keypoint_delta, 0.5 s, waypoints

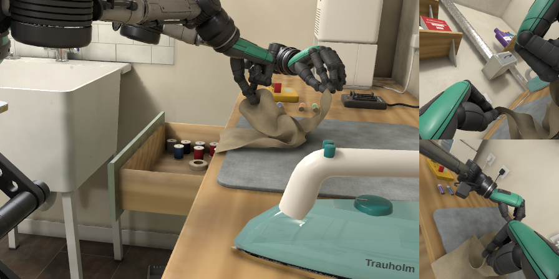R 97 206 937, 15 99 7, 89 -17 42, 0, tips 4 40 122, 18 43 123, 6 45 63, -10 43 56, -22 42 51. L 248 182 934, 36 58 -73, -25 81 53, 0, tips 22 -44 124, 17 -52 126, 5 -43 122, -13 -47 121, -28 -49 109. Camera 471, 1 31 95, 100 -3 0

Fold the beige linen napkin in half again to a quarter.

R493504513503500503502500504t513518494i503486493m500500500r500499501l501499501 L494500501499499500499499500t495481491i503516494m500500500r500500500l500499500
